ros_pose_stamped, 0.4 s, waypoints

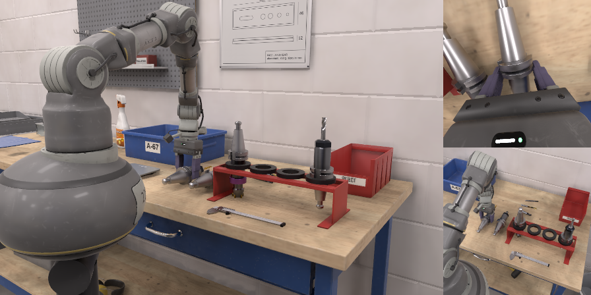R 300 436 34, -5 -4 -100, -71 71 1, 63. Camera 213 -920 397, 15 97 -20, 99 -15 0
pose: {position: {x: 0.2996, y: 0.4365, z: 0.0340}, orientation: {x: 0.384, y: -0.923, z: 0.008, w: 0.032}}
gripper: {position: 0.0626}

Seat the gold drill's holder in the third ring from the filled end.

pose: {position: {x: 0.2995, y: 0.4368, z: 0.0791}, orientation: {x: 0.384, y: -0.923, z: 0.008, w: 0.031}}
gripper: {position: 0.0525}
